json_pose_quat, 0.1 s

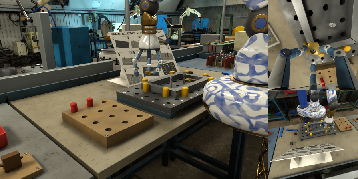R 382 -228 113, 0 0 -100, 2 100 0, 58, tips 0 -27 147, 21 14 146, -50 29 147. Base. Camera 432 638 298, 2 -96 -29, -100 -1 -2
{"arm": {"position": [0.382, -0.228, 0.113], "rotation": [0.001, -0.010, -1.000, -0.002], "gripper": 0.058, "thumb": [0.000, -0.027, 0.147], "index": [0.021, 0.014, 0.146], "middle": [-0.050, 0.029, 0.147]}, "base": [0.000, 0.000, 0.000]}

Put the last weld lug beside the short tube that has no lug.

{"arm": {"position": [0.373, -0.219, 0.113], "rotation": [0.000, 0.048, -0.999, -0.002], "gripper": 0.043, "thumb": [0.000, -0.022, 0.146], "index": [0.016, 0.007, 0.143], "middle": [-0.050, 0.028, 0.147]}}
